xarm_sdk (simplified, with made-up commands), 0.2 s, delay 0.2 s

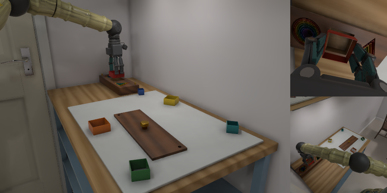R 946 -249 98, 0 0 -100, -52 -86 0, 68. Base. Camera -42 -1012 358, 82 48 -32, 50 -87 -2
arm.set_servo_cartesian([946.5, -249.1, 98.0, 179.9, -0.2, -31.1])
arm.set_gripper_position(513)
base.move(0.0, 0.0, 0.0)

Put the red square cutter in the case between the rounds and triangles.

arm.set_servo_cartesian([946.1, -249.5, 88.5, 180.0, -0.3, -31.2])
arm.set_gripper_position(483)
